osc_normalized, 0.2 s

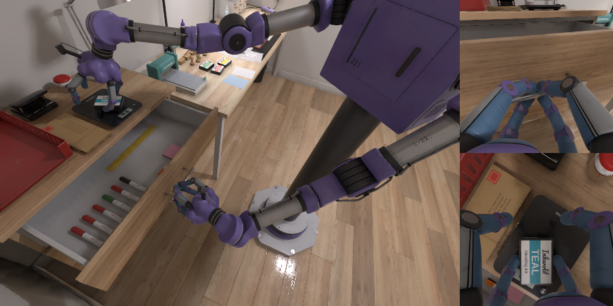R 877 -486 974, 40 -13 -91, -83 -47 -30, 107, tips 0 -68 178, 69 0 179, 1 59 180, -59 -1 180. L 697 -95 790, 38 -90 -21, -60 -41 69, 14, tips 0 14 177, 10 0 178, -1 -19 178, -19 -2 177. Camera 767 313 1493, -35 -54 -77, -89 44 10

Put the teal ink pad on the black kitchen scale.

[0.014, -0.019, -0.023, -0.004, -0.008, -0.045, -0.07, 0.000, 0.000, 0.000, 0.000, 0.000, 0.000, 0.000, 0.000, 0.000, 0.000, 0.000, 0.000, 0.000, 0.000, 0.000, 0.000, 0.000, 0.000, 1.00, 0.000, 0.000, 0.000, 0.000, 0.000, 0.000, 0.000, 0.000, 0.000, 0.000, 0.000, 0.000]
